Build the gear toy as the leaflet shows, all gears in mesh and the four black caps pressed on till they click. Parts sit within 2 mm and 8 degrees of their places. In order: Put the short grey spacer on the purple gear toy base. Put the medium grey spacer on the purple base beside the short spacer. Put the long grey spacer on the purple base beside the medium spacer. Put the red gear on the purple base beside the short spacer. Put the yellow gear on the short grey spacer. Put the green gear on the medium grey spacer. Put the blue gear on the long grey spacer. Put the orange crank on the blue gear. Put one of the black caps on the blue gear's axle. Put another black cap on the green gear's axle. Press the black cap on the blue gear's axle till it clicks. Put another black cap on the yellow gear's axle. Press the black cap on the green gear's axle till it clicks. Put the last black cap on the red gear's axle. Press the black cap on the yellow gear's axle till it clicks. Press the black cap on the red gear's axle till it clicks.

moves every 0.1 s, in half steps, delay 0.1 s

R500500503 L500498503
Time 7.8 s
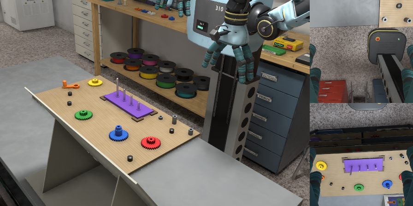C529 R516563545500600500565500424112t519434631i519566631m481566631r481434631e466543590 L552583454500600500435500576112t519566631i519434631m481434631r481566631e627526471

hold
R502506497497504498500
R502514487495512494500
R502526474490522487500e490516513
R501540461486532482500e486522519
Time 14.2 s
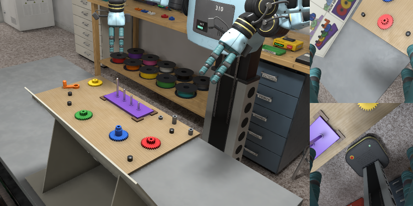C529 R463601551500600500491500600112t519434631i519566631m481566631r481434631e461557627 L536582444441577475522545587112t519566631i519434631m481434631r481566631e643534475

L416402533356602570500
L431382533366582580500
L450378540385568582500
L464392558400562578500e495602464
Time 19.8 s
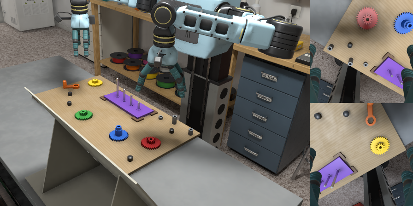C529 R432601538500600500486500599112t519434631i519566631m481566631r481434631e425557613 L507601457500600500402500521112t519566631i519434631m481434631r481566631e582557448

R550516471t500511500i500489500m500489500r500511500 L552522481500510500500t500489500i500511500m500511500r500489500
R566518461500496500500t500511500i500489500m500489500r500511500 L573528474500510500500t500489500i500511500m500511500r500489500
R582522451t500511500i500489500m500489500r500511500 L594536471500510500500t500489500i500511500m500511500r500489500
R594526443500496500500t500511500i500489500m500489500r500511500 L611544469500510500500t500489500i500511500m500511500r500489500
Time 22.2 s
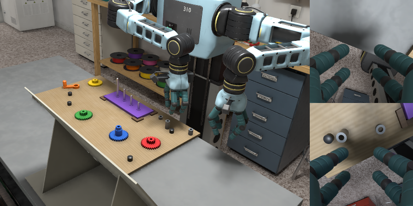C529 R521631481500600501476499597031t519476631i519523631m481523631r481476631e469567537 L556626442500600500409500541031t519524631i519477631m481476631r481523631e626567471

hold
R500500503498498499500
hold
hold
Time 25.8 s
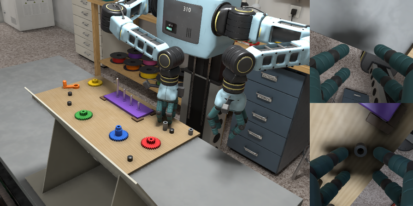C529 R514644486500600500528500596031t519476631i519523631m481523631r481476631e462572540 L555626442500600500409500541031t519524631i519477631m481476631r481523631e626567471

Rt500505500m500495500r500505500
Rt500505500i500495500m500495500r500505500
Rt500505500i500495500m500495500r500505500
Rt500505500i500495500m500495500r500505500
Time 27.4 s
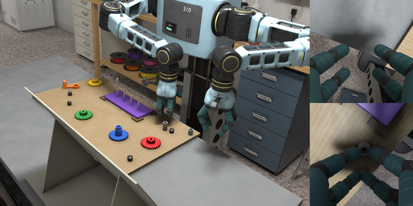C529 R513640487500600500520500598010t519491632i519517632m481506630r481493631e460570541 L548629450500600499409500541031t519524631i519477631m481476631r481523631e622567467

R419444560500470500500 L428530581
R404446566500470500500 L444526565
R400450568502470501500 L459522547
R408462564502470501500i500491497r500505498 L477514531
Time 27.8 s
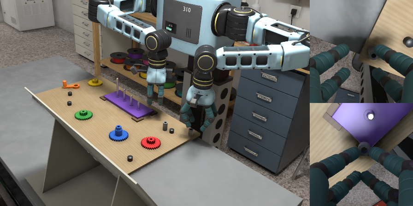C529 R502631495501600499504501600010t519491631i519517632m481506630r481493631e447565549 L537634463501600499409501541031t519524631i519477631m481476631r481523631e612568458

R422476557502470501500t500505498m500495498 L490508515
R443494544502470501500
R463506532503470500500t500505498
R479510519503478500500
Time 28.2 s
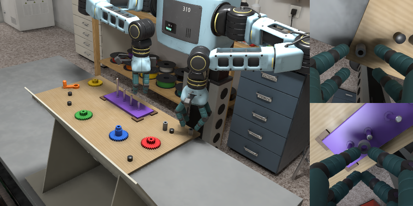C529 R489627504500600499487501599007t519492631i519516631m481506630r481493631e437562561 L534636466500600500409500541031t519524631i519477631m481476631r481523631e609569456

Rt500503499i500495499m500497499r500504499
hold
hold
Ri500494498r500504498
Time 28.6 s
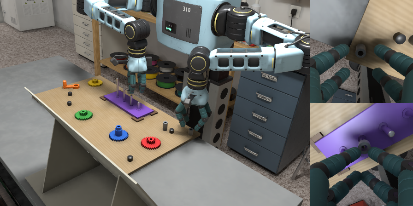C529 R486628506501600500478500598008t519492631i519516631m481506631r481493631e435563563 L534636466500600500409500541031t519524631i519477631m481476631r481523631e609569456

hold
R502500504
R507504504
R513508503499500502500
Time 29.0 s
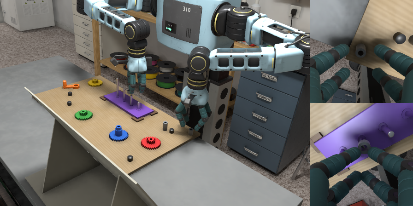C529 R486628506501600500478500598008t519492631i519516631m481506631r481493631e435563563 L534636466500600500409500541031t519524631i519477631m481476631r481523631e609569456

R513508503
hold
hold
hold
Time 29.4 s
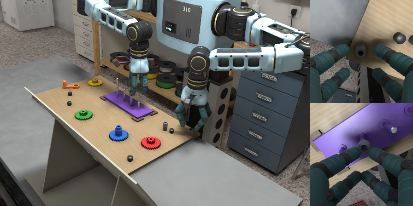C529 R488629506500600500478500598008t519492631i519516631m481506631r481493631e436563562 L534636466500600500409500541031t519524631i519477631m481476631r481523631e609569456

hold
R502500501 L507508516
R501502498 L512516526
R503504497 L514522527
R503506500 L509524518
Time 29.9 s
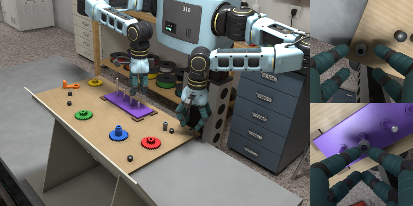C529 R488629506500600500478500598008t519492631i519516631m481506631r481493631e436563562 L535637468500600500409500541031t519524631i519477631m481476631r481523631e609569457

R502508501 L505522509
R499510502 L502522504
R497512503 L500516503
R497516503 Lt500496500i500505500m500505500r500495500
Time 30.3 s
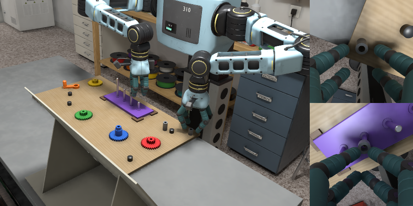C529 R488631506500600500478500598008t519492631i519516631m481506631r481493631e437564561 L536641469500600500409500541031t519524631i519477631m481476631r481523631e609570457

R499528502
R497536500 Lt500496500i500505500m500505500r500495500
R499538502 Lt500496500i500505500m500505500r500495500
R499532502 Lt500496500i500505500m500505500r500495500
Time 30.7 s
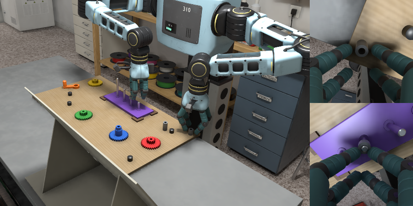C529 R488635506500600500478500598007t519492631i519516631m481506631r481493631e437566561 L536642470500600500409500541023t519520631i519481631m481481631r481519631e609570457

R500524503 Lt500496500i500505500m500505500r500495500
R500516503i500496499m500497499r500503499 Lt500496500i500505500m500505500r500495500
Rt500501500i500499500m500499500r500501500 Lt500496500i500505500m500505500r500495500
Rt500499500i500501500m500501500r500499500 Lt500501500i500500499m500505500r500495500
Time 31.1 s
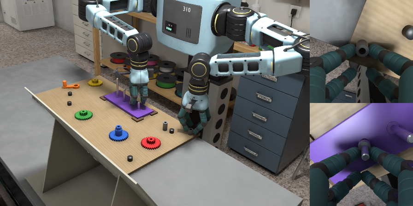C529 R488639506500600500478500598008t519492631i519516631m481506631r481493631e437568561 L536642470500600500409500541013t519515631i519486631m481486631r481513631e609570457

R500500503t500496500i500503500m500503500r500497500 Li500500499m500505500r500495500
Rt500495500i500505500m500505500r500495500 Lm500505500r500495500
Rt500485500i500514499m500516500r500485500 Lm500505500r500495500
Rt500488500i500509499 Lt500496499i500505498m500504498r500496498
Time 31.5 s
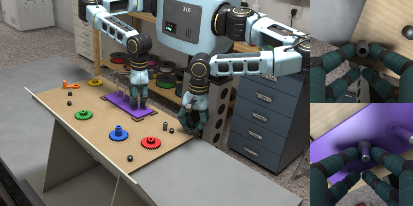C529 R488640506500600500478500598014t519488631i519519632m481509631r481490631e437568561 L536642469500600500409500541014t519516631i519486631m481492631r481508631e609570457

Ri500503500 Lt500494499i500508498m500506497r500494497
Ri500497500
Rr500498500
hold
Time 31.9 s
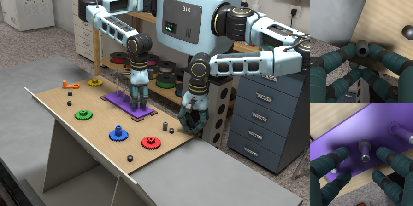C529 R488640506500600500478500598033t519477631i519526631m481523631r481477631e437568561 L536642470500600500409500541011t519515631i519487631m481494631r481506631e609570457

Li500507497
hold
hold
R500492503 L500494503
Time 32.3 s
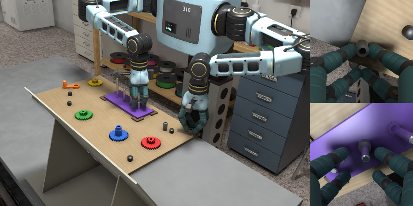C529 R488640506500600500478500598031t519477631i519524631m481523631r481477631e437568561 L536642469500600500409500541011t519515631i519488631m481494631r481506631e609570457

R500482503 L500490503
R502468501 L494484508e491492492
R502452501t500497500i500502500m500503500r500497500 L484480516500498500500
R496434507 L467476527
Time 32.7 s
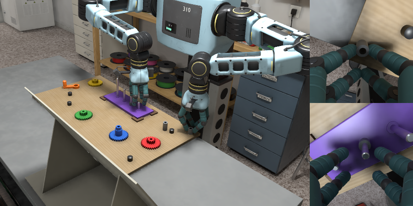C529 R488637506500600500478500598031t519477631i519524631m481523631r481477631e437567561 L536641470500600500409500541011t519515631i519488631m481494631r481506631e609570457

R486420517i500502500 L454476540
R464416540501502498500 L437474554
R441422565r500499500 L421470567
R422434586 L409468576500498500500e368490459
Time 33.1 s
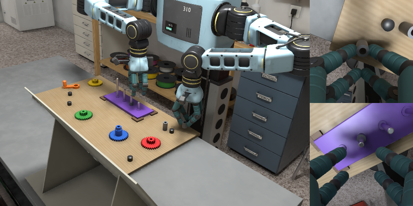C529 R486626507500600499478501598036t519474631i519526631m481526631r481474631e435562564 L529638475500600500408500540011t519515631i519488631m481494631r481506631e601569452

R410448597502502501500 L401468579
R403464602502502501500 L401470579
R401478602502504501500 L403470581
R398488605e479502648 L406470580
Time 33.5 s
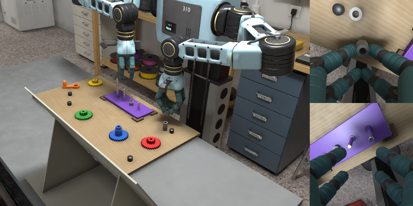C529 R473617521500600499479501598036t519474631i519526631m481526631r481473631e427558582 L515633486501600500408501539011t519515631i519488631m481494631r481506631e579568447

R395494605e492506651 L407468582
R394502607503502500500e504514656 L407468582500498503500
R394510607e518516652 L406468580
R394518607503502500500 L403474581
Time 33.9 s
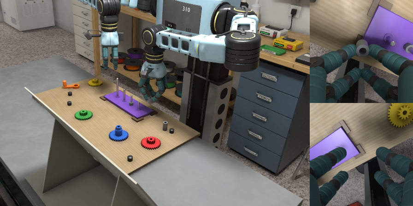C529 R456616537500600499481501598036t519474631i519526631m481526631r481473631e424559607 L499628498501600499408501539011t519515631i519488631m481494631r481506631e556567449

R401524605502502501500 L403478581
R414532595 L413484574502498501500
R431538581502502501500 L428488562
R453540557 L448492545
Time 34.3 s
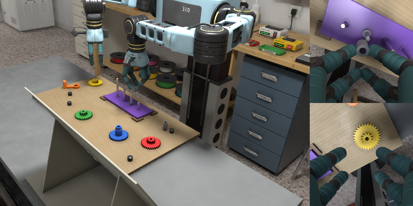C529 R440619553501600499482501598036t519474631i519526631m481526631r481473631e430563629 L484625511501600499408501538011t519515631i519488631m481494631r481506631e537566457

R472538537502502501500 L463496529
R488526518 L480500515
R496514507502502501500
L497500503
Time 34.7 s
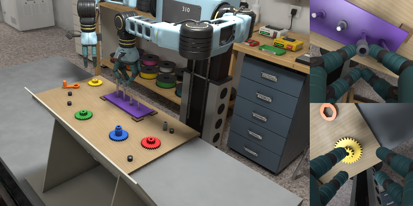C529 R434625561501600499483501598036t519474631i519526631m481526631r481473631e434565637 L476624517501600500407501538011t519515631i519488631m481494631r481506631e530566462

hold
hold
hold
hold
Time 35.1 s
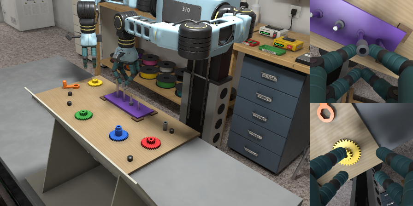C529 R433626561501600500483500599036t519474631i519526631m481526631r481473631e434566637 L476624518500600500407500538011t519515631i519488631m481494631r481506631e529566463

hold
R504498498 L505500497
R505498497 L507500495
hold
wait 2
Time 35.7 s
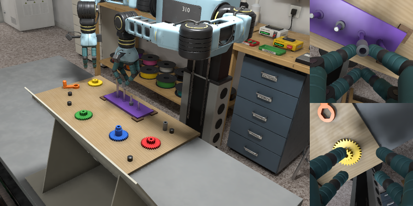C529 R434626560500600500483500599036t519474631i519526631m481526631r481473631e434566637 L476624517500600500407500538011t519515631i519488631m481494631r481506631e530566462

R504500501
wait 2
R503498500 L504502501
L504506501
L504510501
L503510503
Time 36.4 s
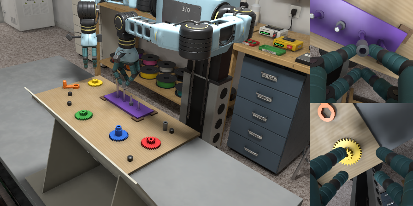C529 R434626560500600500483500599036t519474631i519526631m481526631r481473631e434566637 L476624517500600500407500538011t519515631i519488631m481494631r481506631e530566462

L503510503
L503510503
L504510501
L504512501
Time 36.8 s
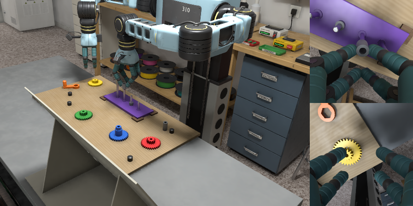C529 R434626560500600500483500599036t519474631i519526631m481526631r481473631e434566636 L476626517500600500407500538011t519515631i519488631m481494631r481506631e530567462

L504516501
L503522503
L504536501
L504546501t500495498i500506498
